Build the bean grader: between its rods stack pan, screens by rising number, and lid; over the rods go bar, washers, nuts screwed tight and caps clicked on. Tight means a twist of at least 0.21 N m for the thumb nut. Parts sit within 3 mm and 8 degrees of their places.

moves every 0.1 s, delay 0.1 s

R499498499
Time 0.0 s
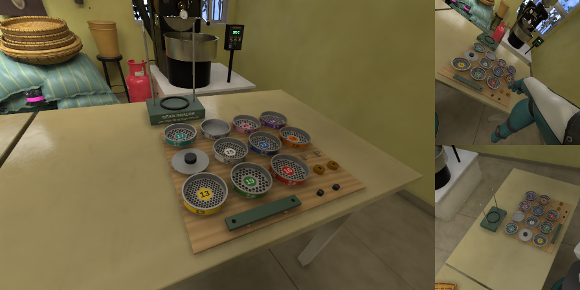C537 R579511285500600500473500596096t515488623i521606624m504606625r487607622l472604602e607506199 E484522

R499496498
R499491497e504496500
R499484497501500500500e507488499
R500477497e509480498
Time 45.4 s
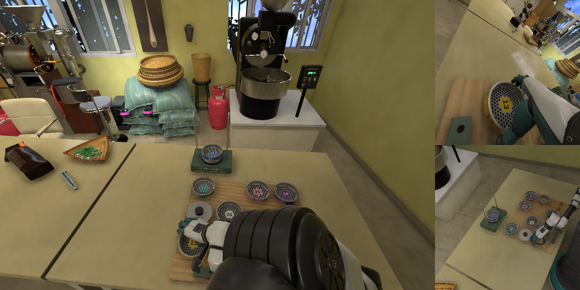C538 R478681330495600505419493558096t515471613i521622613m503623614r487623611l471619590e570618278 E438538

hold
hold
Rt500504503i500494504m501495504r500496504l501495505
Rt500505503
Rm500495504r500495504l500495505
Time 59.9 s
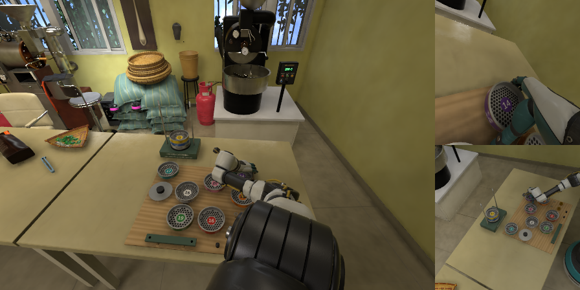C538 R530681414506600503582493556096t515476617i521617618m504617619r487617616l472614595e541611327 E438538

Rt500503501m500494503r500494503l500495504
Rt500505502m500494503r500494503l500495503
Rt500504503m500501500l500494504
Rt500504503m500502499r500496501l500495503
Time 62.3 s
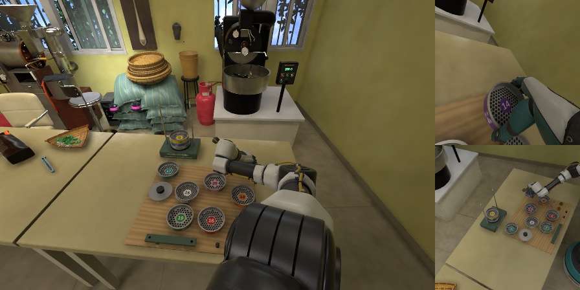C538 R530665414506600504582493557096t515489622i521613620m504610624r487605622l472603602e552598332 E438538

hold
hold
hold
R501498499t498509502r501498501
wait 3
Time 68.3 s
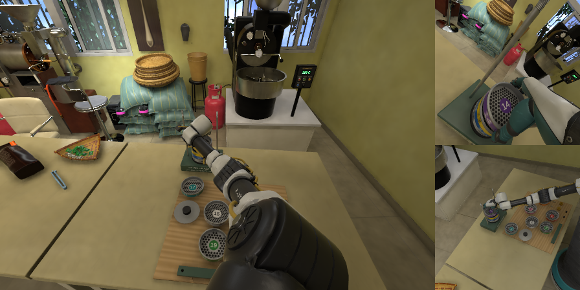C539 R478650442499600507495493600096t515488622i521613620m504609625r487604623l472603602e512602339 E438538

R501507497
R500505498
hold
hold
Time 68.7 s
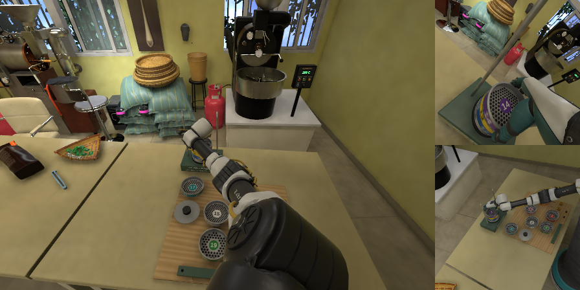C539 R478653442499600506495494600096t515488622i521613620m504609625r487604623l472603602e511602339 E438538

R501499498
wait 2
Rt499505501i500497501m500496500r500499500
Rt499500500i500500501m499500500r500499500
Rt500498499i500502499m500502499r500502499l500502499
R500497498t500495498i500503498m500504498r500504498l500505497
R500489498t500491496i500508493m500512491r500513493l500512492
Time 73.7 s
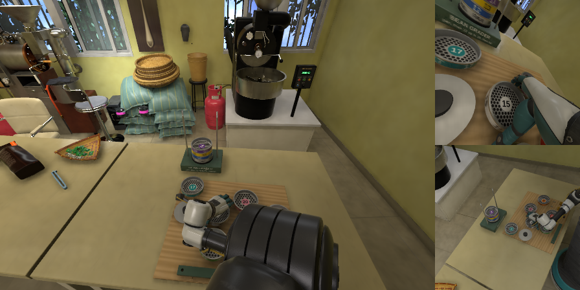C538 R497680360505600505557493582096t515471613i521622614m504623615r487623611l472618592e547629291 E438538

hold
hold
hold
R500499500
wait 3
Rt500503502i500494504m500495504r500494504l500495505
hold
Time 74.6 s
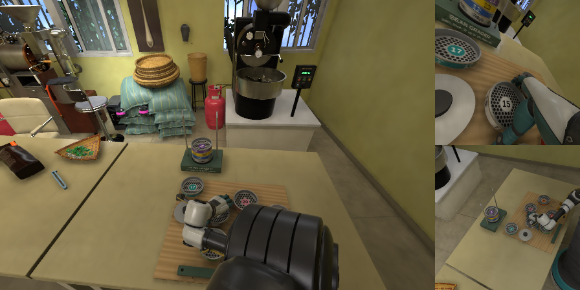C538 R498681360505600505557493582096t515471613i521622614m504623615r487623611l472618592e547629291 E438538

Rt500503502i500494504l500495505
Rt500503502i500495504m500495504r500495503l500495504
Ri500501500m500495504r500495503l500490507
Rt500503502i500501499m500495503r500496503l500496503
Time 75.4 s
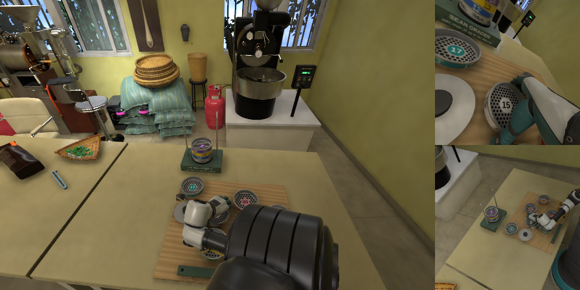C538 R498681360505600505557493582096t515479618i521617617m504611623r487612619l472602603e547629291 E438538

Rt500507504m500502499r500494501l500501500
Rt500505502i500498501m500497501r500499500l500503498
Rt500510503i500495502m500495502
Rt500516503i499493503m500491502
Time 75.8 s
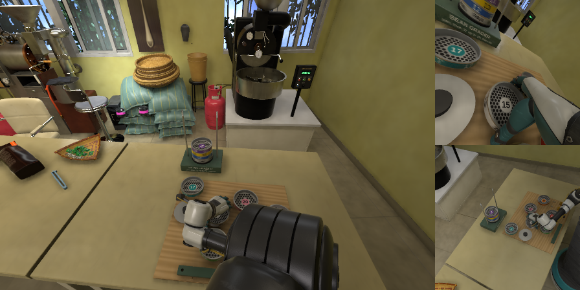C538 R497681360505600505557493582096t515482621i521617617m504612623r487606621l472603603e547629291 E438538

Rt500517504i499494503
Rt499512503i499494503m500490502
Rt499510502
Ri500494502m501490502r500499501l500499501
hold
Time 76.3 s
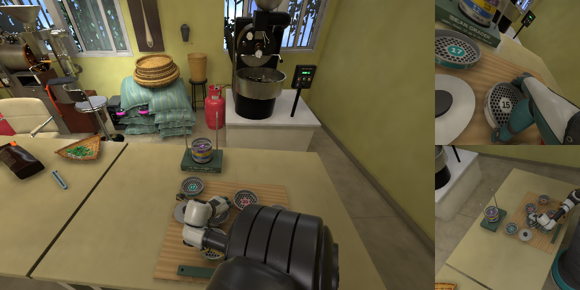C538 R497680360505600505557493582096t515488622i521614619m504610624r487607621l471605601e547629291 E438538

R499498499
R499490499r500498501
R499479500
R498464503
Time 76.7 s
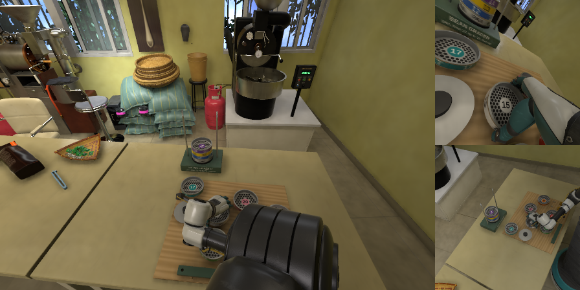C538 R498678360505600505557493582096t515489622i521613619m504610624r487606622l471604602e548629291 E438538

R496455508500498500500
R492456521500495500500
R487463535499492500500
R485469544499490500500
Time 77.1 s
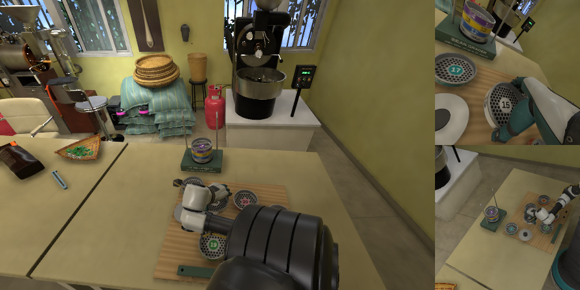C538 R496663366504600506554493584096t515489622i521613619m504610624r487606622l471604602e552623302 E438538

R484472547500489500500
R483474548501489500500
R482476548501489500500
R482477549500489500500
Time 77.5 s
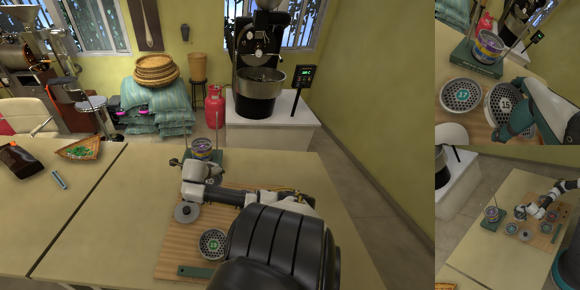C538 R490654382504600505542494590096t515489622i521613619m504610624r487606622l471604602e551611320 E438538

R482477549500489500500
R481478550501489500500
R481480550501489500500
R482481550501489500500
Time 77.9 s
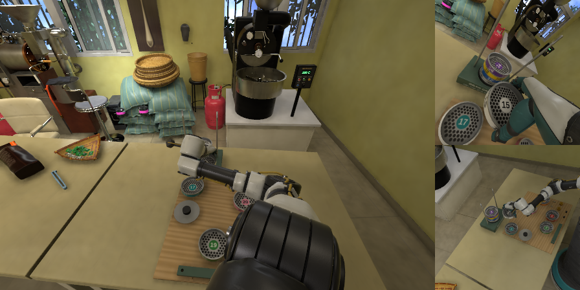C538 R483644405503600505526494596096t515489622i521613619m504610624r487606622l471604602e543607330 E438538

R484482551501489500500
R490486552501490500500
R496489552501492500500
R501495550
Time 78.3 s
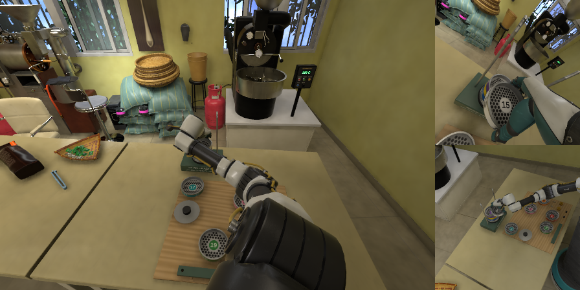C538 R478638426502600505512494599096t515489622i521613619m504610624r487606622l471604602e527606335 E438538

R503500545501498500500
R502507529t498509502i500496502r501498500
R501512513
R500511502
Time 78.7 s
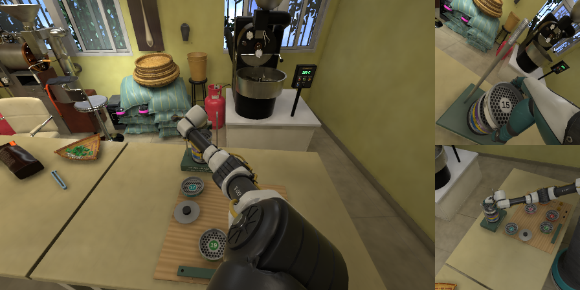C539 R479640442502600505509495599096t515489622i522613619m504610624r487606622l471604602e511600340 E438538

hold
hold
R501498498501500500500
hold
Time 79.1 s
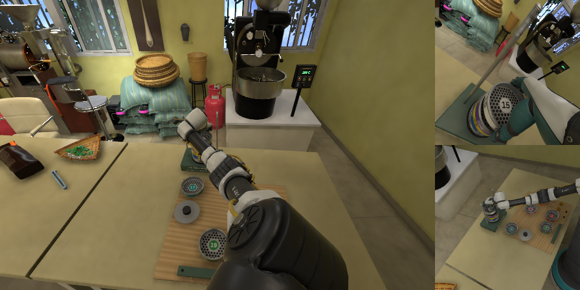C539 R479642442502600506509494599096t515489622i522613619m504610624r488606622l471604602e508600340 E438538

hold
hold
hold
R501496497
R502496496
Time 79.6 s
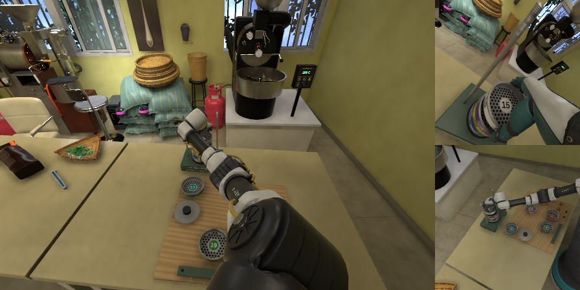C539 R479642442502600506509494599096t515489622i522614619m504610624r488606622l471604602e509600340 E438538

hold
Rt500509502i498496501
hold
hold
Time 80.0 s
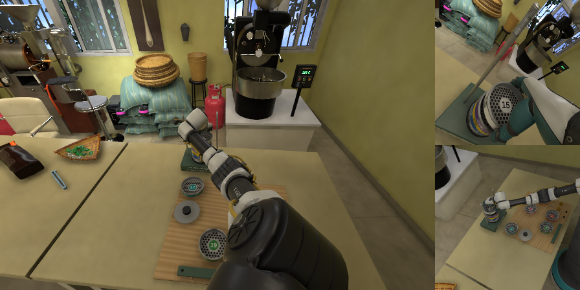C539 R479642442502600506509493599096t515489622i521614619m504610624r488606622l471604602e510600340 E438538

R499502497501500502500
R499507496502500503500t498508502r500497501
R499509497502500502500
R499508498502500501500
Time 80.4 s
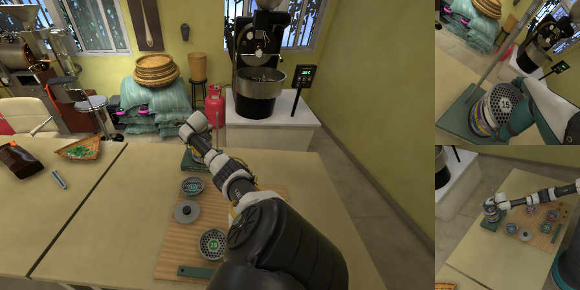C539 R479644442500600508510492599096t516488622i521614619m504610624r487606622l471604602e511601339 E438538

R500507498
R500507498
R500503498
hold
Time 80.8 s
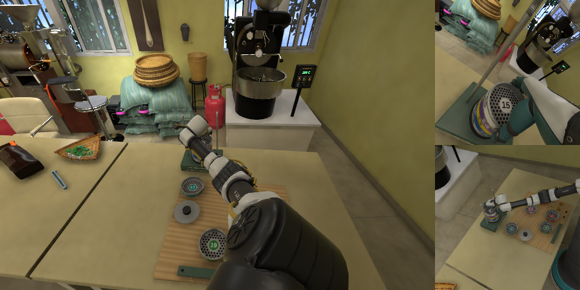C539 R478648442499600509510491599096t515487622i521613619m504610625r487605622l471604602e511603338 E438538

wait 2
Rt499505501i500498501m500495501r500499500
Rt500501500i500500501m500500501r500500501
Rt500497499i500502499m500502499r500502499l500502499
R500499498t500495497i500504496m500504497r500504498l500504497
R500491498t500491496i500511491m500511492r501512492l500512490
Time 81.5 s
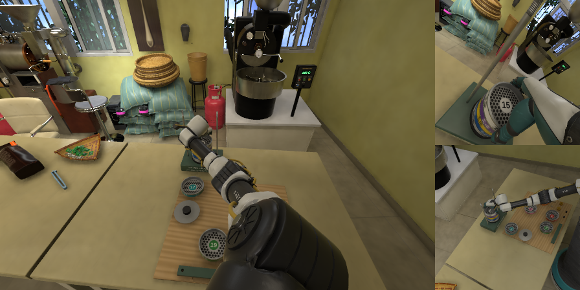C538 R478648442499600509510491599096t515486622i521615618m504612624r487607622l471605602e510603339 E438538

R500479496t501485491i500513490m500511491r500515490
R498467486500501500500t502488494i500507496
R496465474500502500500t500493496i500499502r500507495
R495473458499504500500t499498498i500495504
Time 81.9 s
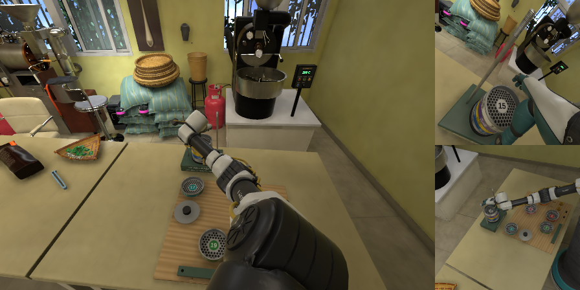C539 R478640439499600509511491599096t517472614i521627610m503623615r487621612l472614595e514602338 E438538

R497484448499506500500
R501495442499507500500l499504497
R506502442499508500500
R512508444499508500500l499504496
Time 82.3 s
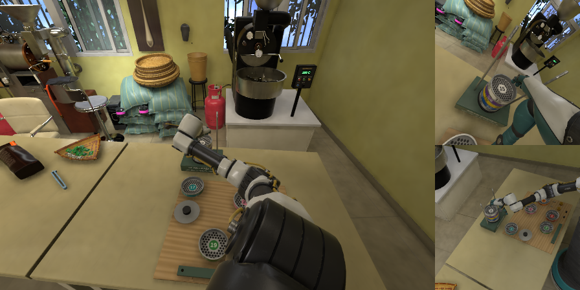C538 R477635419500600509519491598096t515471613i521622613m503623615r487623611l472616594e529605336 E438538

R516512446498508499500l500503497
R519516448498507499500l500502498
R521518450498508500500
R523519450499508500500
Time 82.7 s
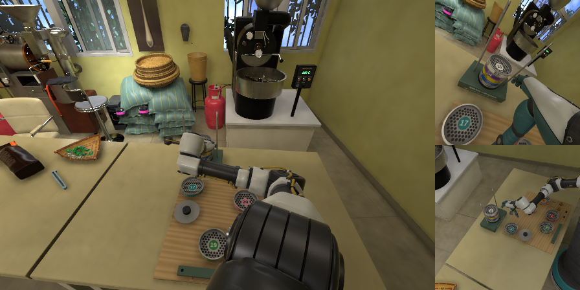C538 R484641398501600509529491595096t515471613i521622613m503623615r487623611l471619590e545603332 E438538

R524519451499507500500
R524518451499506500500
R524518451498506500500
R525518451498506499500e518463506
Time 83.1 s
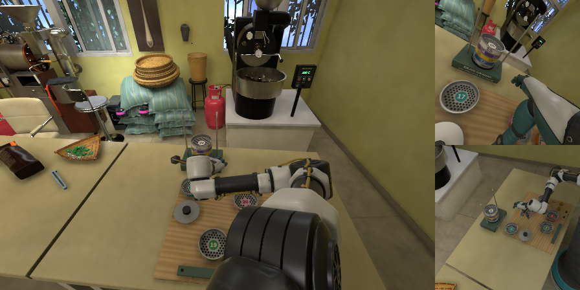C538 R492647382502600509537491593096t515471613i521622613m503623615r487623611l471619590e560592331 E438538

R526517453499505499500e516479498
R526515454499505499500e518493488
R527514454499504500500e525517467
R528513453499503500500
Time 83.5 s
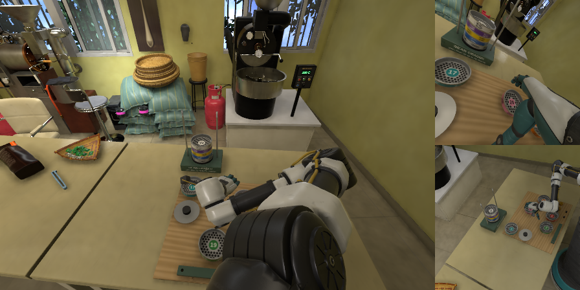C538 R504655361503600507544492590096t515471613i521622613m503623615r487623611l471619590e567582330 E438538

R528513453499503500500
R528513452499503499500
R528514453500503499500
R527513454500502500500
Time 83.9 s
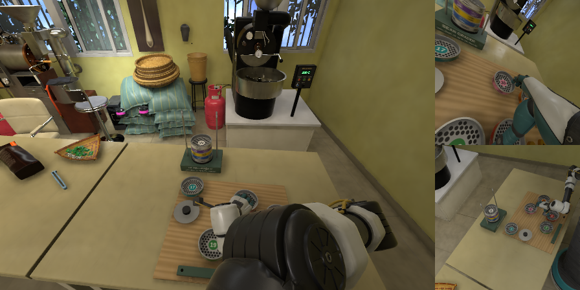C538 R516660342503600506547493588096t515471613i521622613m503623615r487623611l471619590e579598304 E438538

R526512457500502500500
R521509465
R514506475
R506503486499501500500
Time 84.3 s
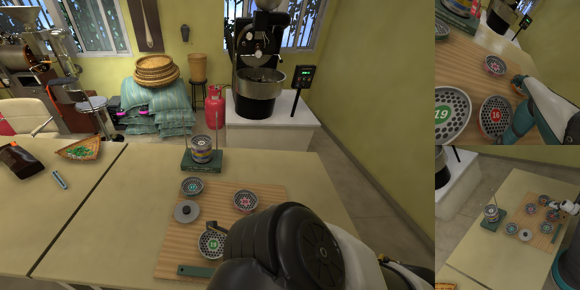C538 R526665328503600507549493587096t515471613i521622613m503623615r487623611l471619590e584602273 E438538

R501501495
hold
R499499500500500500500
hold
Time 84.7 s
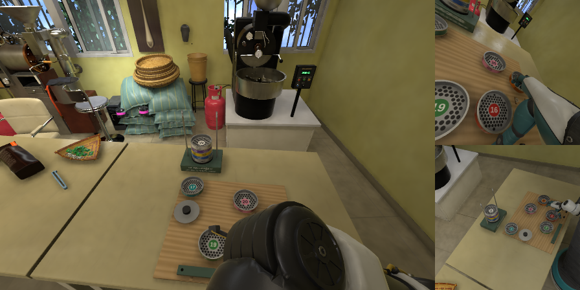C538 R528665325503600506550493586096t515471613i521622613m503623615r487623611l471619590e584601267 E438538

hold
hold
R498499499
R497500500
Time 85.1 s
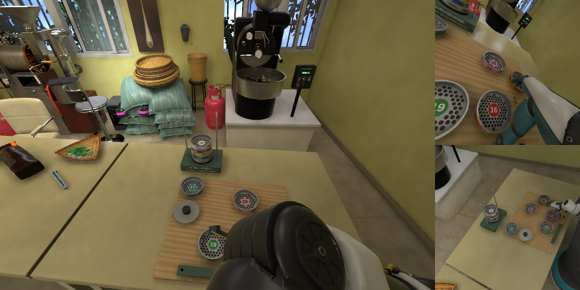C538 R528665325503600506550493586096t515471613i521622613m503623615r487623611l471619590e584601267 E438538

R496500500
hold
hold
hold
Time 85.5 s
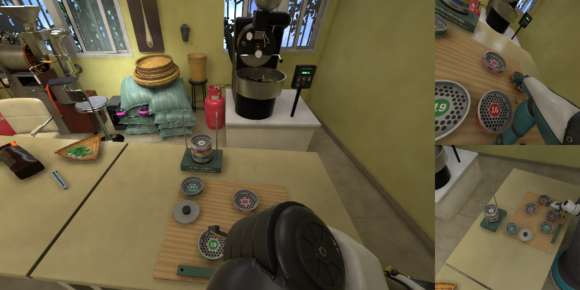C538 R527666325503600506550493586096t515471613i521622613m503623615r487623611l471619590e584602266 E438538

R498507499
R498514499
R499519499
R499520499
